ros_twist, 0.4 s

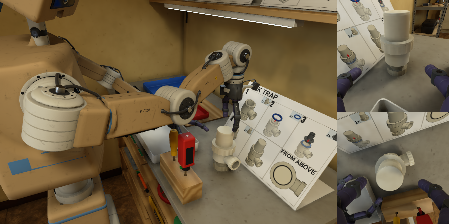R 546 -120 208, 2 0 -100, -32 -95 0, 82, tips 0 -50 146, 0 49 147. L 493 -10 96, 49 -83 -27, -86 -51 0, 102, tips 0 60 146, 0 -59 146. Base. Camera 63 -688 624, 36 81 -47, 91 -41 -1

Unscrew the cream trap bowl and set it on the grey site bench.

right_twist: {linear: {x: -0.017, y: 0.019, z: -0.001}, angular: {x: 0.01, y: 0.04, z: -0.03}}
right_gripper: {position: 0.082}
right_thumb: {thumb_x: 0.000, thumb_y: 0.000, thumb_z: 0.000}
right_index: {index_x: 0.000, index_y: 0.000, index_z: 0.000}
left_twist: {linear: {x: -0.001, y: -0.025, z: -0.016}, angular: {x: -0.03, y: 0.00, z: -0.08}}
left_gripper: {position: 0.102}
left_thumb: {thumb_x: 0.000, thumb_y: 0.000, thumb_z: 0.000}
left_index: {index_x: 0.000, index_y: 0.000, index_z: 0.000}
cmd_vel: {linear: {x: 0.000, y: 0.000}, angular: {z: 0.000}}
